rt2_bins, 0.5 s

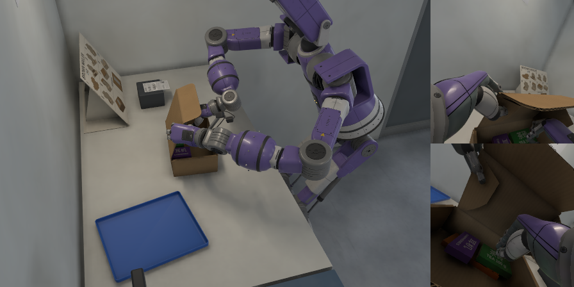R 571 -38 81, 53 -5 -85, 84 -7 53, 0, tips 15 39 125, 21 51 126, 4 51 126, -13 51 122. L 609 87 190, 5 -83 -55, -96 10 -25, 2, tips 12 -34 124, 25 -50 124, 4 -52 124, -11 -53 121. Base. Camera 758 1210 1063, -19 -74 -64, -97 25 0

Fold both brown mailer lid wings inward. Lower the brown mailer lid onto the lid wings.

0 141 125 113 127 128 128 255 129 139 124 127 121 126 128 123 126 128 128 128 128 128 128 128 128 128 255 128 128 128 128 128 128 128 128 128 128 128 128 128 128 128
